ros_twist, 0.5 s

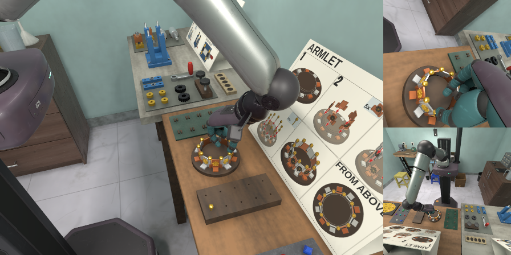R 522 -45 66, 9 6 -99, -61 79 0, 10, tips 15 29 125, 15 65 125, 7 43 74, -10 40 66, -21 39 59. Base. Camera 357 -486 525, 15 75 -64, 97 -24 -7

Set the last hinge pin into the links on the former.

twist: {linear: {x: -0.121, y: -0.212, z: 0.000}, angular: {x: 0.01, y: 0.00, z: 0.94}}
gripper: {position: 0.010}
thumb: {thumb_x: 0.000, thumb_y: 0.000, thumb_z: 0.000}
index: {index_x: 0.000, index_y: 0.000, index_z: 0.000}
middle: {middle_x: 0.000, middle_y: 0.000, middle_z: 0.000}
ring: {ring_x: 0.000, ring_y: 0.000, ring_z: 0.000}
little: {little_x: 0.000, little_y: 0.000, little_z: 0.000}
cmd_vel: {linear: {x: 0.000, y: 0.000}, angular: {z: 0.000}}
